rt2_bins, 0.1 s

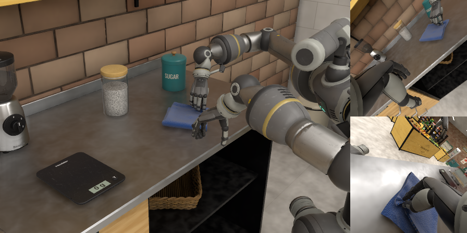R 590 -296 429, -1 -3 -100, 21 98 -3, 0, tips 12 33 105, 18 45 106, 1 42 105, -10 38 102, -24 40 92. L 620 120 538, 0 0 -100, -71 71 0, 57, tips 13 -5 104, 17 -75 106, 3 -74 106, -11 -75 102, -24 -77 91. Camera 794 1092 1093, -6 -89 -45, -100 7 1

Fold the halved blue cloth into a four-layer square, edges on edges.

0 128 127 128 128 128 128 255 127 124 132 128 132 130 128 131 129 127 131 129 127 130 129 128 128 128 128 128 128 73 128 128 128 128 128 128 128 128 128 128 128 128 128 128 128
